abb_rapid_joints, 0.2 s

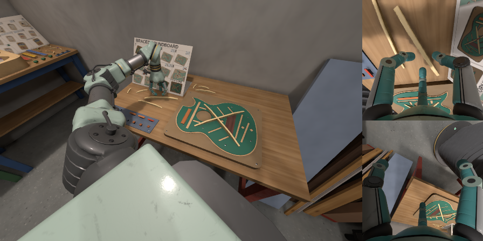R joints 123 66 -99 132 -107 119 95, 332 -299 220, 0 0 -100, -35 94 0, 142, tips 0 -82 147, 71 41 147, -71 41 147. L joints 53 74 -44 77 -142 120 0, 430 598 57, 0 -1 -100, 73 68 -1, 39, tips 0 31 147, 23 -13 147, -22 -13 147. Torso joints 359. Base. Head 45 50. Camera 79 56 529, 45 45 -77, 71 -71 0
T_ROB_R: MoveAbsJ [122.5,66.4,-99.2,131.6,-107.1,119.0,94.9], vmax, fine, tool0;
T_ROB_R: g_MoveTo 142.1;
T_ROB_R: Set_thumb [0.0,-81.8,146.7];
T_ROB_R: Set_index [70.7,40.8,146.7];
T_ROB_R: Set_middle [-70.8,40.8,146.7];
T_ROB_L: MoveAbsJ [52.7,73.7,-43.9,76.7,-142.4,120.1,0.1], vmax, fine, tool0;
T_ROB_L: g_MoveTo 39.4;
T_ROB_L: Set_thumb [0.0,31.1,147.1];
T_ROB_L: Set_index [23.0,-13.4,147.1];
T_ROB_L: Set_middle [-22.0,-12.6,146.9];
Set_torso [359.2];
Set_base [0.0,0.0,0.0];
Set_head [45.0,49.9];

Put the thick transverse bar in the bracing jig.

T_ROB_R: Set_index [70.7,40.7,146.8];
T_ROB_R: Set_middle [-70.7,40.7,146.8];
T_ROB_L: MoveAbsJ [51.8,73.6,-43.5,76.9,-142.1,119.1,0.7], vmax, fine, tool0;
T_ROB_L: g_MoveTo 29.3;
T_ROB_L: Set_thumb [0.0,28.1,145.1];
T_ROB_L: Set_index [15.0,-8.4,144.1];
T_ROB_L: Set_middle [-15.0,-8.6,143.9];
